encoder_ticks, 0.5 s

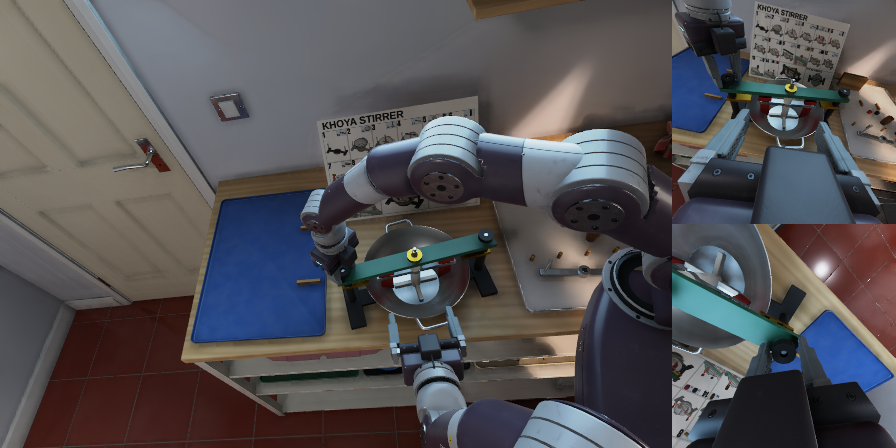R joints 5 57 19 59 0 44 -161, 571 -233 168, 0 0 -100, 40 92 0, 40. L joints -26 13 84 71 -50 -58 10, 381 -131 228, 29 -87 -40, -95 -32 0, 94. Torso joints 909. Base. Camera 339 147 937, 29 -52 -80, -95 -26 -18
2103,2702,2261,2724,2043,2551,217,40,1750,2195,3002,2850,1478,1387,2166,94,909,0,0,2048

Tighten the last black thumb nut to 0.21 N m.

2103,2714,2232,2746,2044,2548,221,34,1750,2195,3002,2850,1478,1387,2166,94,909,0,0,2048
